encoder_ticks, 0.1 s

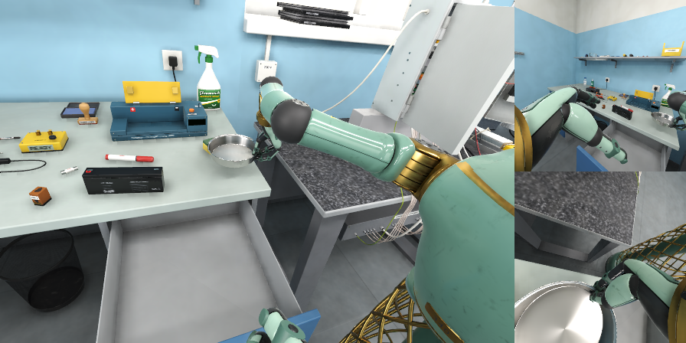R joints 103 20 -91 90 -106 84 -78, 229 -522 879, 44 -33 -83, -73 41 -55, 0, tips 12 33 104, 18 41 105, 3 44 105. L joints 143 43 43 94 18 -40 -25, 406 35 1105, -28 -79 -55, -83 49 -27, 81, tips 13 10 103, 18 -89 104, 3 -89 105. Torso joints 605. Camera 485 53 1249, -34 -75 -57, -93 34 11
3220,2271,1018,3076,839,2999,1165,0,12,33,104,18,41,105,3,44,105,3679,2536,2541,3123,2254,1593,1765,81,13,10,103,18,-89,104,3,-89,105,605

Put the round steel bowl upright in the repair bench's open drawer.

3222,2199,1024,3136,842,2992,1138,0,20,71,79,14,15,90,4,30,97,3678,2538,2541,3122,2254,1592,1764,81,13,10,103,18,-89,104,3,-89,105,606
